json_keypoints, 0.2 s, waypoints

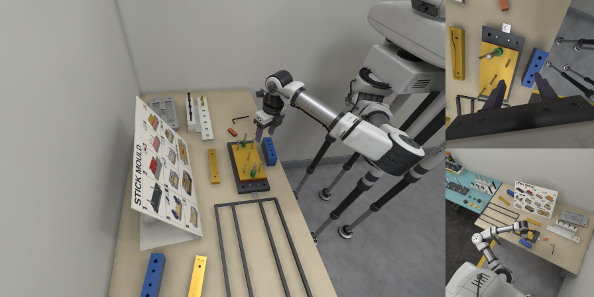R 631 35 991, 0 0 -100, -89 -46 0, 60. Base. Camera 924 589 1564, -15 -65 -74, -98 17 5
{"arm": {"points": [631.3, 35.0, 1110.9, 666.6, 53.3, 990.9, 595.9, 16.5, 990.9]}, "base": [0.0, 0.0, 0.000]}

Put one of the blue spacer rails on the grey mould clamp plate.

{"arm": {"points": [603.0, 49.4, 1093.7, 642.6, 53.9, 973.7, 563.4, 44.5, 973.7]}, "base": [-0.1, -0.3, 0.000]}
